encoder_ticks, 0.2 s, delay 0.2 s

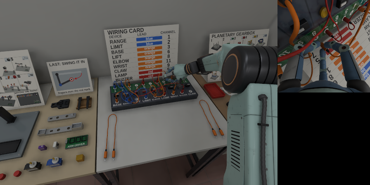R joints 22 35 81 67 51 -109, 656 -87 82, 55 50 -67, 47 47 74, 13, tips 0 -19 147, 11 3 144, -12 3 144. Torso joints 146. Base. Camera 63 195 598, 68 -13 -72, -19 -98 0
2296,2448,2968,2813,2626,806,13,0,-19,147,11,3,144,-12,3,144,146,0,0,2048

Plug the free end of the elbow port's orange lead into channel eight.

2300,2474,2938,2805,2654,837,0,0,-19,146,-1,2,139,0,2,139,146,0,0,2048
